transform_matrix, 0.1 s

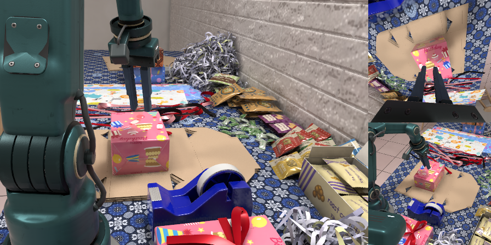R 288 120 151, 27 11 -96, -37 93 0, 18. Camera -147 -245 356, 79 47 -39, 53 -85 5
matrix: -0.889 -0.368 0.271 0.288 -0.351 0.930 0.110 0.120 -0.292 0.003 -0.956 0.151; gripper: 0.018

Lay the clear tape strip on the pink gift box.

matrix: -0.802 -0.539 0.256 0.308 -0.514 0.842 0.164 0.146 -0.304 0.000 -0.953 0.125; gripper: 0.012
